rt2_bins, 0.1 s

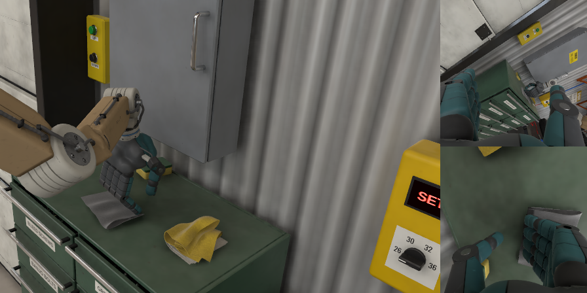R 545 -550 35, 12 -15 -98, -61 77 -19, 44, tips 0 -37 180, 43 33 183, 14 33 183, -14 33 183, -43 33 183. L 646 133 100, 42 -91 -3, -44 -23 87, 156, tips 0 96 180, 43 -93 184, 14 -93 184, -14 -93 184, -43 -93 184. Camera -474 -667 634, 91 -8 -40, -4 -99 9

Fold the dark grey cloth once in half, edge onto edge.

0 129 128 136 128 128 126 178 128 127 128 128 130 128 128 130 128 128 130 129 128 130 129 128 128 128 128 128 128 0 128 128 128 128 128 128 128 128 128 128 128 128 128 128 128
